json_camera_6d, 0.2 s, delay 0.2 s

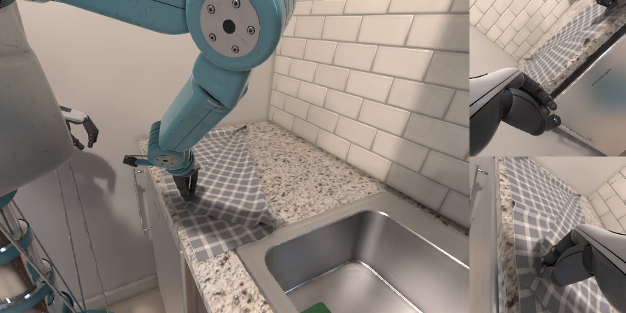R -121 100 649, -4 88 47, 25 -44 86, 0, tips 15 43 123, 22 48 125, 7 47 124. L -469 -38 791, 12 85 52, -90 31 -30, 10, tips 15 -34 124, 21 -59 125, 4 -60 125. Camera 1324, 5 -89 -46
{"right": {"position": [-0.121, 0.100, 0.649], "rotation": [-0.967, -0.153, 0.204, 0.251, -0.444, 0.860], "gripper": 0.000, "thumb": [0.015, 0.043, 0.123], "index": [0.022, 0.048, 0.125], "middle": [0.007, 0.047, 0.124]}, "left": {"position": [-0.469, -0.038, 0.791], "rotation": [0.413, 0.431, -0.802, -0.903, 0.307, -0.300], "gripper": 0.010, "thumb": [0.015, -0.034, 0.124], "index": [0.021, -0.059, 0.125], "middle": [0.004, -0.060, 0.125]}}

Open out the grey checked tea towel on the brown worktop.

{"right": {"position": [-0.110, 0.068, 0.640], "rotation": [-0.965, -0.159, 0.210, 0.259, -0.432, 0.864], "gripper": 0.000, "thumb": [0.019, 0.066, 0.112], "index": [0.019, 0.033, 0.117], "middle": [0.005, 0.042, 0.120]}, "left": {"position": [-0.469, -0.038, 0.791], "rotation": [0.413, 0.431, -0.802, -0.903, 0.307, -0.300], "gripper": 0.010, "thumb": [0.015, -0.034, 0.124], "index": [0.021, -0.059, 0.125], "middle": [0.004, -0.060, 0.125]}}
